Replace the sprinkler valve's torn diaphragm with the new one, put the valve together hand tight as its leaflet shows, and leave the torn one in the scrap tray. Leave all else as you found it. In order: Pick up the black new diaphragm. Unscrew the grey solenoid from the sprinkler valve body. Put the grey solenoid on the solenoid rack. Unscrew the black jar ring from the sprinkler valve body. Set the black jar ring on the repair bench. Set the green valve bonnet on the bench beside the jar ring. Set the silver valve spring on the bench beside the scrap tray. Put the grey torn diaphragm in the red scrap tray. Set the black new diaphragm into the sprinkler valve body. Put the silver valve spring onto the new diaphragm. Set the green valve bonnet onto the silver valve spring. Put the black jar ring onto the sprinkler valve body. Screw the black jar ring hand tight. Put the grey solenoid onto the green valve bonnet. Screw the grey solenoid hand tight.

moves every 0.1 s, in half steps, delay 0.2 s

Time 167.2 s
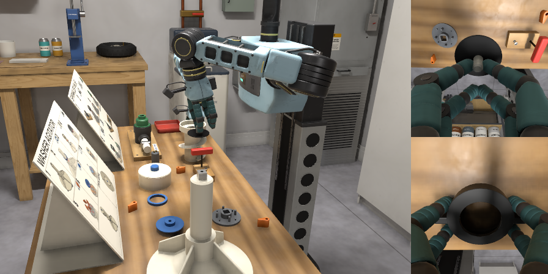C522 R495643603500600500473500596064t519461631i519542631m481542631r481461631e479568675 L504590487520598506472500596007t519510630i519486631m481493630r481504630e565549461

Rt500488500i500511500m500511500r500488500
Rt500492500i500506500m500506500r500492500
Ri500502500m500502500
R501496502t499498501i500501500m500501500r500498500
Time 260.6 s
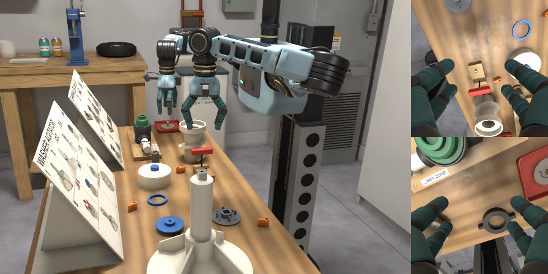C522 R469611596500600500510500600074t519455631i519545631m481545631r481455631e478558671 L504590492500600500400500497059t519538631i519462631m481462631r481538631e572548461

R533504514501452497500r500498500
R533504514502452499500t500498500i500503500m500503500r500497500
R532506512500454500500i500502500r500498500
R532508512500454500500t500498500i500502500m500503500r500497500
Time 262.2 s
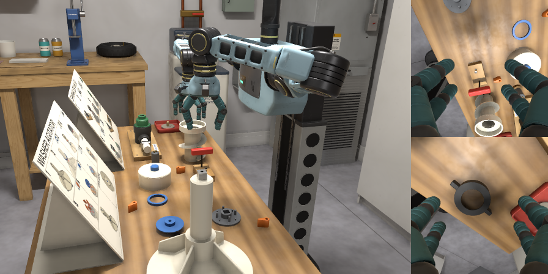C522 R490619602500600500412500547093t519445631i519555631m481554631r481446631e481563678 L504590492500600500400500497059t519538631i519462631m481462631r481538631e572548461

R519528507500452500500
R516530506499452498500
R512532504499454498500
R509532503500456500500
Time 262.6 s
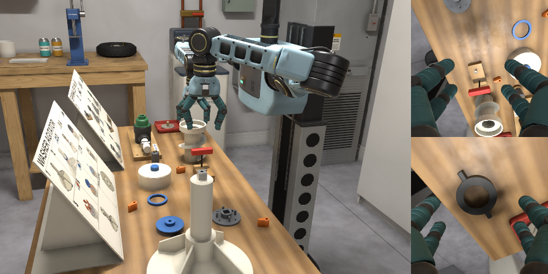C522 R494624603500600501402500520093t519445631i519555631m481555631r481446631e481566678 L504590492500600500400500497059t519538631i519462631m481462631r481538631e572548461

R507530503500460500500
R507524503500466500500
R504518502500476500500
R503510501500484500500
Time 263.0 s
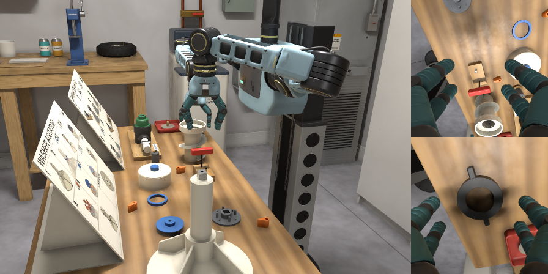C522 R495629603500600501400500497093t519445631i519555631m481555631r481446631e481568678 L504590492500600500400500497059t519538631i519462631m481462631r481538631e572548461

hold
hold
R501500502
hold
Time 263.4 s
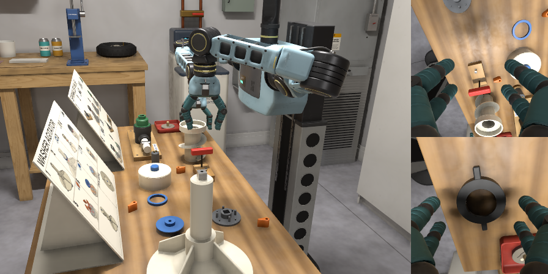C522 R495631603500600501401500485093t519445631i519555631m481555631r481446631e481569678 L504590492500600500400500497059t519538631i519462631m481462631r481538631e572548461

hold
R501504502500498500500
R499512503500494500500t500501500i500499500m500498500e500498500
R498524501498488501500m500499500r500501500
R497534502498484501500r500499500
R497540502498482501500t500505501i500492501m500492501r500507501
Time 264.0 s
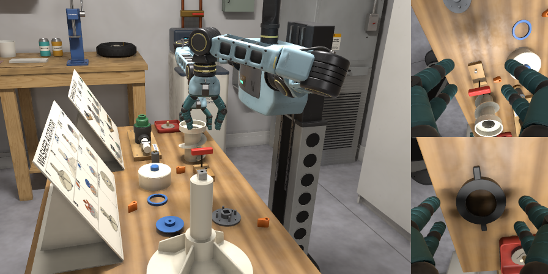C522 R495633603500600501401501483092t519446631i519554631m481554631r481446631e481569678 L504590492500600500400500497059t519538631i519462631m481462631r481538631e572548461

R499542503498486501500t500502500i500498500m500498500r500502500
R501534502t500505501i500493501m500493501r500507501
R503524501498496501500t500499500i500502500m500502500r500499500
R501512502r500499500
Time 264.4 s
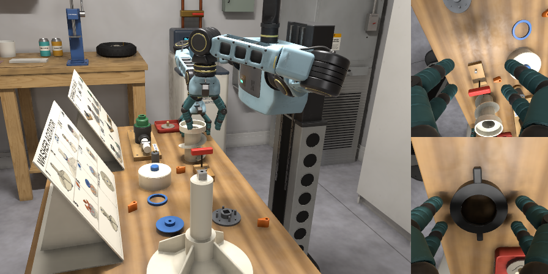C522 R495639603500600500403500475085t519449631i519550632m481550631r481449632e481571678 L504590492500600500400500497059t519538631i519462631m481462631r481538631e572548461

Rr500497499
hold
Rr500499499
hold
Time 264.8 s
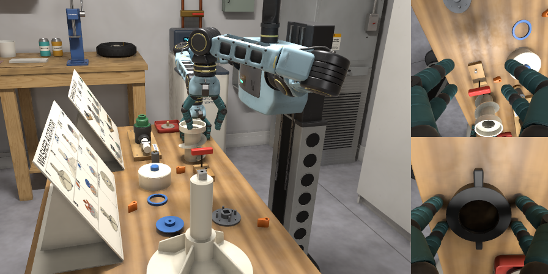C522 R495642603500600499404499473087t519448631i519552632m481551631r481448631e481572678 L504590492500600500400500497059t519538631i519462631m481462631r481538631e572548461

hold
Rt500504500i500497500m500496500r500505500
hold
Ri500496499r500505500
Rt500504500i500496500m500496500r500505500
Rt500504500i500496500m500496500r500505500
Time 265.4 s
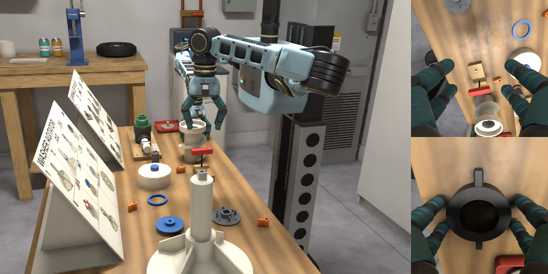C522 R495642603500600499404499473081t519452631i519549631m481548631r481452631e481572678 L504590492500600500400500497059t519538631i519462631m481462631r481538631e572548461

Rt500504500i500495500m500496500r500505500
Rt500504500m500496500r500505500
Rt500504500i500496500m500496500r500505500
Rt500504500i500495500m500496500r500505500
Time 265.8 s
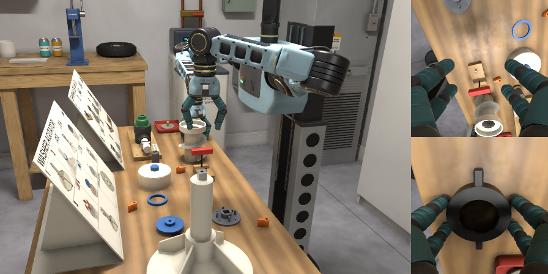C522 R495642603500600499404499473073t519456631i519545631m481545631r481457631e481572678 L504590492500600500400500497059t519538631i519462631m481462631r481538631e572548461

Rt500504500i500495500m500496500r500505500
Rt500500499i500499500m500499500r500502500
Rt500512499i500480498m500480498r500521498
Rt500525495i500461491m500461491r500539490
Rt500534491i500449482m500450482r500550481
Rr500549480
hold
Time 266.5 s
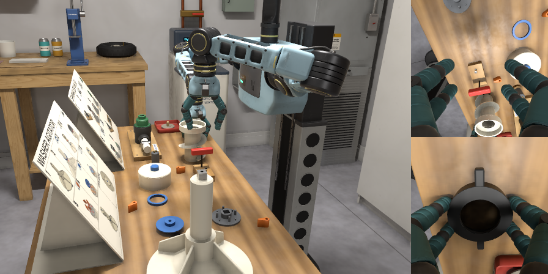C522 R495642603500600499404499473063t519461631i519541631m481540631r481462631e481572678 L504590492500600500400500497059t519538631i519462631m481462631r481538631e572548461

Rt499531492m500451481
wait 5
R503494501
R503484501
R500468500
R496452501
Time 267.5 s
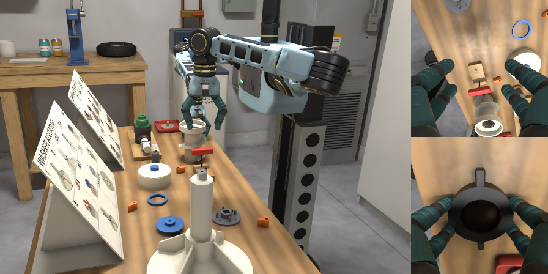C522 R495641603500600499404500473062t519462630i519541631m481540631r481463631e481572678 L504590492500600500400500497059t519538631i519462631m481462631r481538631e572548461

R487434499
R479420494502500499500
R465416487
R453420481
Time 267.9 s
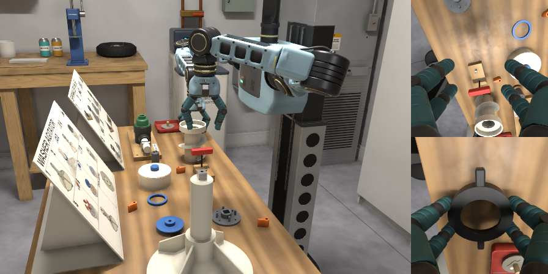C522 R493631603500600499404499473062t519462630i519541631m481540631r481463631e481568679 L504590492500600500400500497059t519538631i519462631m481462631r481538631e572548461

R440426475
R433432472
R428440471e487470473
R426448468
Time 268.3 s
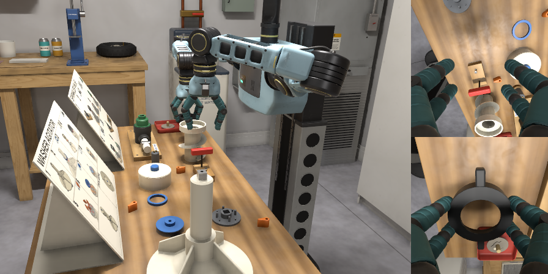C522 R483618599500600500404500473062t519462630i519541631m481540631r481463631e480562676 L504590492500600500400500497059t519538631i519462631m481462631r481538631e572548461

R421454468
R416456467
R414462468
R415468470
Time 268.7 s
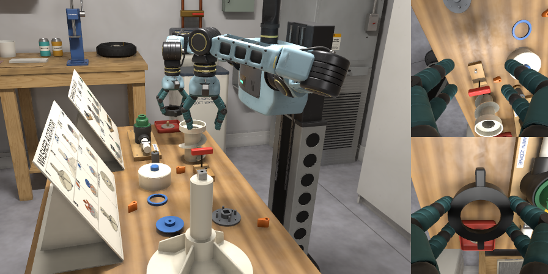C522 R470610594501600500404501473062t519462630i519541631m481540631r481463631e477558670 L504590492500600500400500497059t519538631i519462631m481462631r481538631e572548461

R417480469
R418492468
R427506470
R438516476
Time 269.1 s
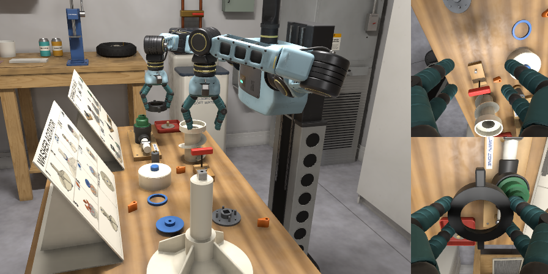C522 R455606588501600500404501473062t519462630i519541631m481540631r481463631e474557662 L504590492500600500400500497059t519538631i519462631m481462631r481538631e572548461

R456518484
R472514490
R486508497
R496504501501500502500
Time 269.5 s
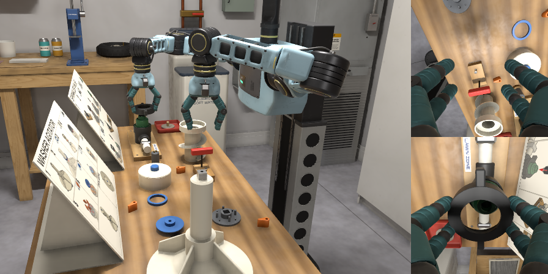C522 R446608585501600500404501473062t519462630i519541631m481540631r481463631e473558657 L503590492500600500400500497059t519538631i519462631m481462631r481538631e572548461

hold
R501500502
hold
hold
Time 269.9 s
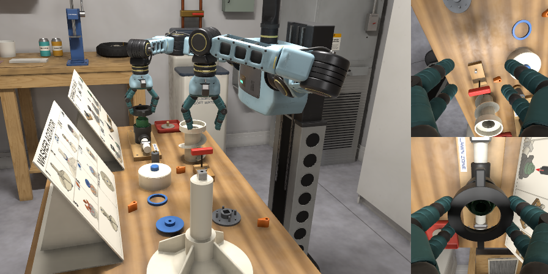C522 R445609585500600501404501473062t519462630i519541631m481540631r481463631e472559656 L504590492500600500400500497059t519538631i519462631m481462631r481538631e572548461

R501500502498500501500
R501504502497500502500
R501508502
R499512503
R499514503
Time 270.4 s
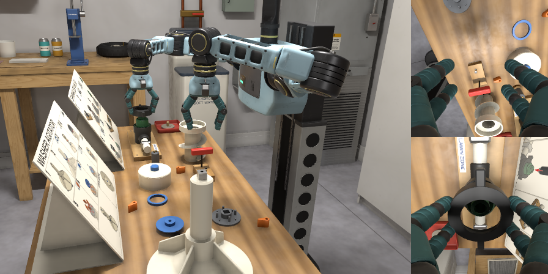C522 R445609584500600500404500473062t519462630i519541631m481540631r481463631e472559657 L504590492500600500400500497059t519538631i519462631m481462631r481538631e572548461

R501514502
R504512502
R504512502
R501512502
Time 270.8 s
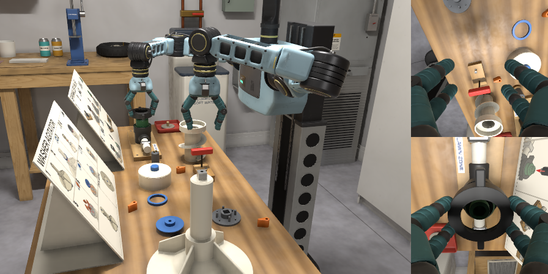C522 R445612584499600500404499473062t519462630i519541631m481540631r481463631e472560657 L504590492500600500400500497059t519538631i519462631m481462631r481538631e572548461

R499514503
R499514503
R501514502
R501512502
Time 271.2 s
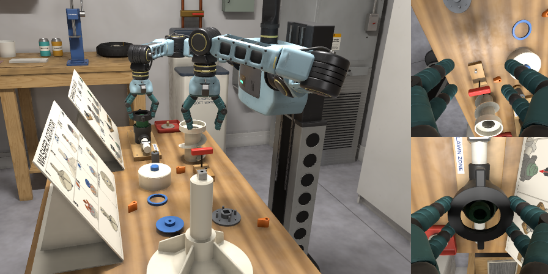C522 R445614585500600500404499473062t519462630i519541631m481540631r481463631e472561657 L504590492500600500400500497059t519538631i519462631m481462631r481538631e572548461

R501510502e500498500
R501510502
R503510501
R503512501
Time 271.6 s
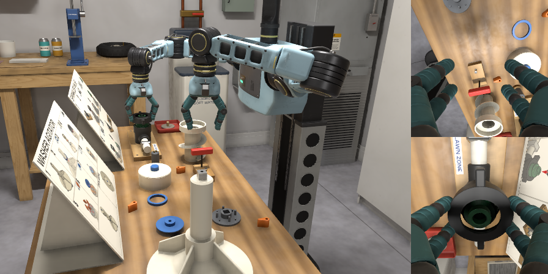C522 R445616585499600500404499473062t519462630i519541631m481540631r481463631e472561657 L504590492500600500400500497059t519538631i519462631m481462631r481538631e572548461

R503510501
R501510502
R502508503
R502508503
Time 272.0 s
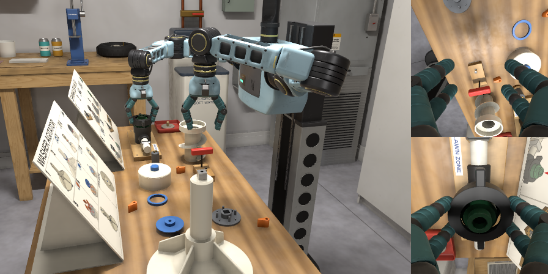C522 R445618584499600500404499473062t519462630i519541631m481540631r481463631e472562657 L504590492500600500400500497059t519538631i519462631m481462631r481538631e572548461

R503508501
R502510499i501450481m501451481r501548480
R502508499i501450481m501451481r501548480
R501506502
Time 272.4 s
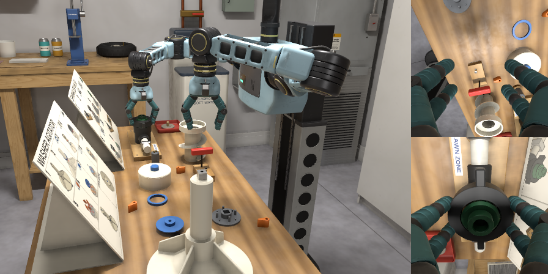C522 R445620584500600500404499473062t519462630i519541631m481540631r481463631e472563657 L503590492500600500400500497059t519538631i519462631m481462631r481538631e572548461

R501506502t499531493i501450482m501451482r501548481
Ri501450481m501451481r501548480
R501506502i501450481m501451481r501548480
R501498502i501450481m501451481r501548480
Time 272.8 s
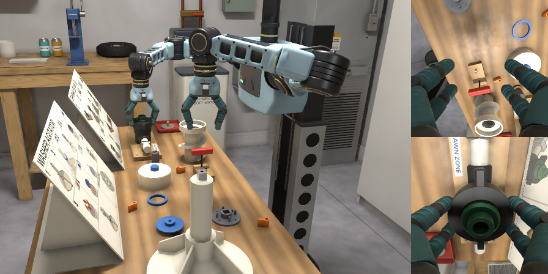C522 R445621585499600500404499473062t519462630i519541631m481540631r481463631e472563657 L504590492500600500400500497059t519538631i519462631m481462631r481538631e572548461

Ri501451481m501451481r501548480
R502494499i501451481m501451481r501548480
Ri501451482m501451482r501548481
Ri501451482m501451482r501548480
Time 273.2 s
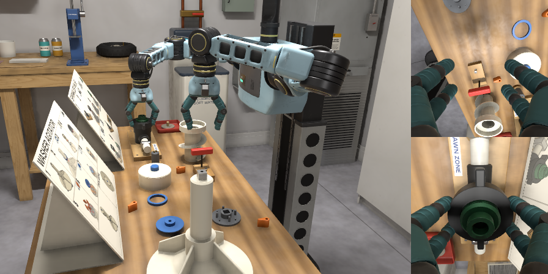C522 R445621585500600500404500473062t519462630i519540631m481540631r481462631e472563657 L503590492500600500400500497059t519538631i519462631m481462631r481538631e572548461

Ri501451482m501451482r501548480
Ri501451481m501451481r501548480
R501498502i501451481m501451481r501548480
Ri501451481m501451481r501548480
Ri501451482m501451482r501548480
R501500502i501451482m501451482r501548480
R501502502i501451482m501451481r501548480
Ri501451482m501451481r501548480
R501504502i502451482m502451482r501548480
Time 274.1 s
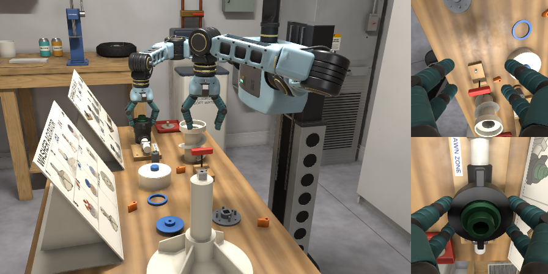C522 R445621585499600500404499473062t519462630i519540631m481540631r481462631e472563657 L504590492500600500400500497059t519538631i519462631m481462631r481538631e572548461

R501504502i502451482m502451482r501548480
Ri502451482m502451482r502548480
R501502502i502451482m502451482r502548480
R500502500i502451481m502451481r502548480
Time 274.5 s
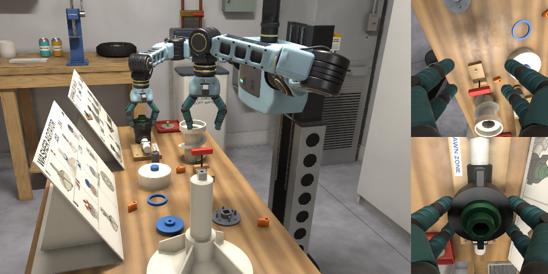C522 R445622585499600500404499473062t519462630i519540631m481540631r481462631e472563657 L504590492500600500400500497059t519538631i519462631m481462631r481538631e572548461

Ri502451481m502451481r502548480
Ri502451481m502451481r502548480
Ri502451482m502451482r502548480
Rt499531493i502451482m502451482r502548480
Ri502451482m502451482r502548480
Ri502451482m502451482r502548480
Ri502451482m502451482r502548480
R503502501i502451482m502451482r502548480
Ri502451482m502451482r502548480
Ri502451482m502452482r502548480
Ri502451482m502452482r502548480
Ri502451482m502452482r502548480
Ri502451482m502452482r502548480
Ri502451482m502452482r502548480
Ri502451482m502452482r502548480
R503502501500506500500i502451482m502452482r502548480
R503502501500520500500i502451482m502452482r502548480
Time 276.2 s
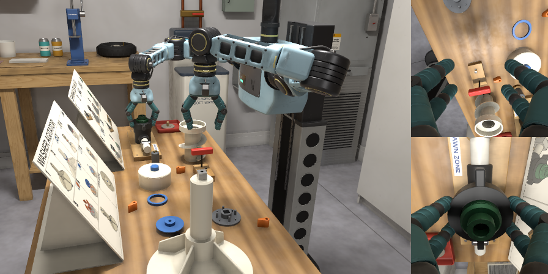C522 R445622585499600500404499473062t519462631i519540631m481540631r481462631e472563657 L504590492500600500400500497059t519538631i519462631m481462631r481538631e572548461

R503502501497538499500i502451482m502452482r502548480
R501502502497560499500i502451482m502452482r502548480
R501502502497576499500i502451482m502452482r502548480
R501504502499584498500i502451482m502452482r502548480
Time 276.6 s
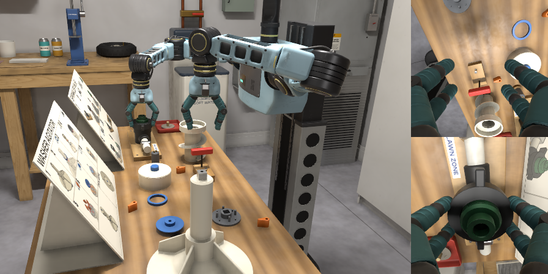C522 R445622585499600500401499486062t519462631i519540631m481540631r481462631e472564657 L504590492500600500400500497059t519538631i519462631m481462631r481538631e572548461

R501504502499586498500i502451482m502451481r502548480
R501504502499586498500i502451482m502451481r502548480
R501504502500586500500i502451482m502452482r502548480
R501504502500586500500i502451482m502452482r502548480
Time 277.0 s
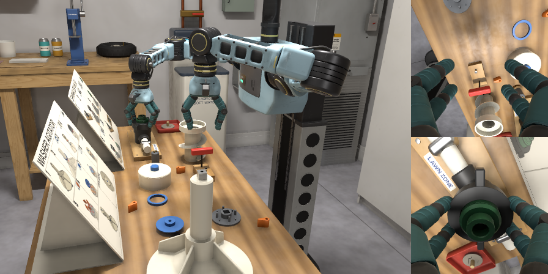C522 R445622585499600500408500539062t519462631i519540631m481540631r481462631e472564657 L504590492500600500400500497059t519538631i519462631m481462631r481538631e572547461

R501504502499586498500i502451482m502452482r502548480
R501504504497588499500i502451482m502452482r502548480
R501504504497588499500i502451482m502452482r502548480e499498503
R502504503497586499500i502451482m502452482r502548480
